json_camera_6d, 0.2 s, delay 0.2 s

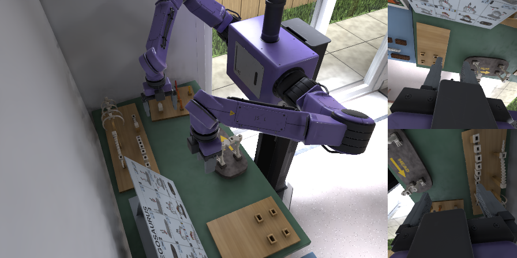R -124 -77 1097, 5 67 74, -95 25 -17, 94. L 34 94 824, 4 67 74, -41 -66 63, 40. Base. Camera 1822, -4 -67 -74
{"right": {"position": [-0.124, -0.077, 1.097], "rotation": [0.294, 0.698, -0.653, -0.955, 0.247, -0.166], "gripper": 0.094}, "left": {"position": [0.034, 0.094, 0.824], "rotation": [-0.913, 0.325, -0.246, -0.406, -0.664, 0.628], "gripper": 0.040}, "base": [0.000, 0.000, 0.000]}

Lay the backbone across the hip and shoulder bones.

{"right": {"position": [-0.124, -0.080, 1.099], "rotation": [0.294, 0.696, -0.655, -0.955, 0.246, -0.167], "gripper": 0.094}, "left": {"position": [0.033, 0.092, 0.825], "rotation": [-0.913, 0.325, -0.246, -0.406, -0.662, 0.630], "gripper": 0.040}, "base": [0.003, 0.000, 0.068]}
